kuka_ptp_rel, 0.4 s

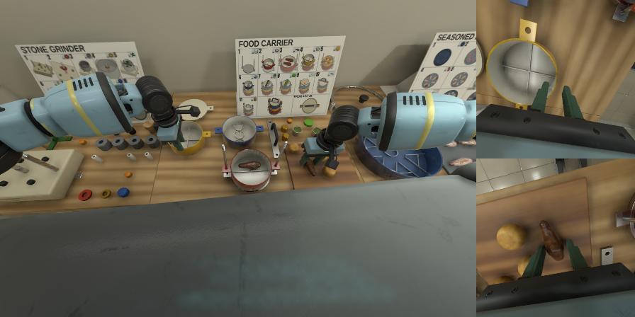R joints 112 59 -122 114 80 -60 -121, 406 -302 31, -1 5 -100, 4 100 5, 42. L joints 102 35 -96 96 82 -80 -30, 500 167 83, 0 0 -100, -100 4 0, 27. Torso joints 457. Base. Head -6 60. Camera 148 -7 556, 49 -5 -87, -10 -99 0

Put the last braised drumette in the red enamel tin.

R: PTP_REL {A1 0.08, A2 0.32, A3 0.04, A4 -0.06, A5 0.14, A6 -0.09, A7 -0.44}
R: GRIP(38.2)
